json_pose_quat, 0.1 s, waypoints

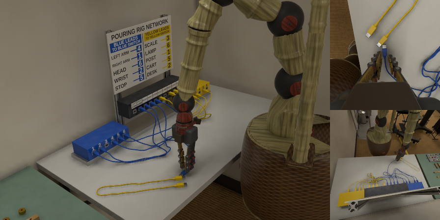R 393 139 36, 0 0 -100, 97 -24 0, 22. Base. Camera -66 1212 864, 40 -80 -44, -90 -42 -6
{"arm": {"position": [0.393, 0.139, 0.036], "rotation": [0.001, -0.787, -0.616, 0.000], "gripper": 0.022}, "base": [0.000, 0.000, 0.000]}

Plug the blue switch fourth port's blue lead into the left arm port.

{"arm": {"position": [0.393, 0.140, 0.032], "rotation": [0.000, -0.790, -0.613, 0.003]}, "base": [0.000, 0.000, -0.001]}
